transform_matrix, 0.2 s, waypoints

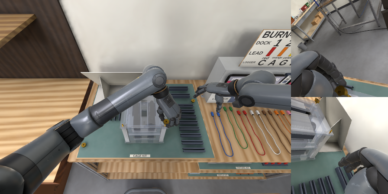R 498 -297 262, 0 0 -100, 77 64 0, 96, tips 17 -13 122, 29 106 123, 6 106 125, -18 107 121. L 405 -94 248, 0 0 -100, 71 70 0, 16, tips 17 -30 123, 25 -61 125, 6 -63 124, -13 -57 121. Base. Head -1 52. Camera 126 -1 773, 62 -1 -78, -1 -100 0
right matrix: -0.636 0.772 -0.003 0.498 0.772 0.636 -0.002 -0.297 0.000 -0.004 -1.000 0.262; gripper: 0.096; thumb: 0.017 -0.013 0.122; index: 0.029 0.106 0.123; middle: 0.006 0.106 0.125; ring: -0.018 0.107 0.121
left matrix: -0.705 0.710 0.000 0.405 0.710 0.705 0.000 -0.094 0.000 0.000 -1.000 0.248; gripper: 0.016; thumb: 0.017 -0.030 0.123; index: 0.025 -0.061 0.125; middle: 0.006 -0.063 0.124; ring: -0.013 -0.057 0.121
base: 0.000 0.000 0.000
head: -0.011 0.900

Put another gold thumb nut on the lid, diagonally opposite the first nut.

left matrix: -0.705 0.710 0.000 0.405 0.710 0.705 0.000 -0.094 0.000 0.000 -1.000 0.246; gripper: 0.001; thumb: 0.018 -0.042 0.120; index: 0.024 -0.055 0.123; middle: 0.006 -0.059 0.123; ring: -0.014 -0.057 0.121
